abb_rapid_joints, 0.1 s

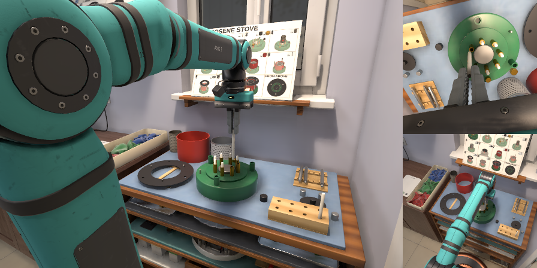R joints -12 -13 106 0 87 -2, 511 92 238, 0 -1 -100, -24 97 -1, 7. Camera -87 -268 449, 73 61 -31, 63 -78 -3
MoveAbsJ [-11.8,-13.2,106.5,-0.4,86.6,-1.9], vmax, fine, tool0;
g_MoveTo 6.7;

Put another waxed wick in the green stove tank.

MoveAbsJ [-12.2,-13.2,107.2,-0.1,85.8,-1.4], vmax, fine, tool0;
g_MoveTo 0.0;
